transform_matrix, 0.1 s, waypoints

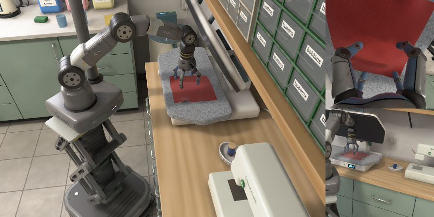R 312 401 121, 1 1 -100, -98 -19 -1, 95, tips 0 -55 123, 54 0 123, 0 54 124, -55 0 123. Camera 898 -470 897, -48 56 -67, 78 62 -3
matrix: 0.187 -0.982 0.006 0.312 -0.982 -0.187 0.012 0.401 -0.010 -0.009 -1.000 0.121; gripper: 0.095; thumb: 0.000 -0.055 0.123; index: 0.054 0.000 0.123; middle: 0.000 0.054 0.124; ring: -0.055 0.000 0.123

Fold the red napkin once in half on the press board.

matrix: 0.001 -1.000 0.004 0.248 -1.000 -0.001 0.010 0.401 -0.010 -0.004 -1.000 0.141; gripper: 0.096; thumb: 0.000 -0.054 0.123; index: 0.055 0.000 0.123; middle: 0.000 0.054 0.123
